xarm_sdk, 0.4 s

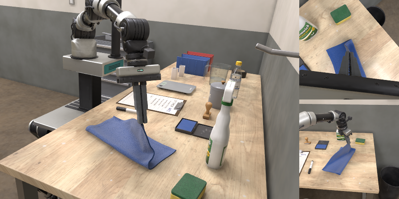R 511 598 136, 18 25 -95, 67 -74 -6, 3. Camera 1121 859 463, -87 -34 -36, -40 92 8
arm.set_servo_cartesian([511.1, 598.2, 136.0, -176.4, -17.6, 41.4])
arm.set_gripper_position(21)

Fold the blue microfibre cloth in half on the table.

arm.set_servo_cartesian([494.9, 613.2, 129.0, -175.3, -17.7, 37.6])
arm.set_gripper_position(35)
